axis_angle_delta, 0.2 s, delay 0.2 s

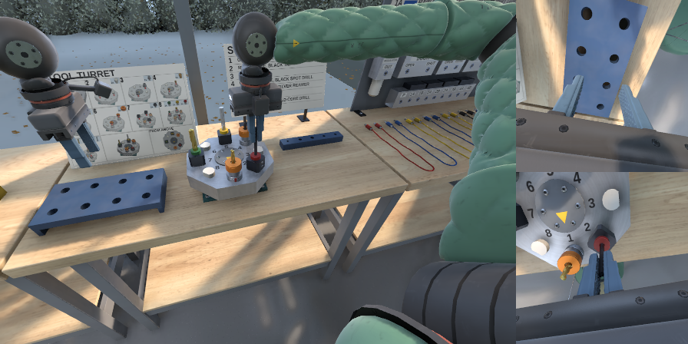R 563 -223 177, 0 0 -100, -9 -100 0, 7. L 651 153 175, 1 0 -100, -99 17 -1, 51. Base. Camera 138 -36 459, 69 -31 -65, -41 -91 0

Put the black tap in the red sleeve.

right position: 0.1 0.1 -1.0; gripper: 0.0
left position: 0.0 0.0 0.0
base: 0.0 0.0 0.0
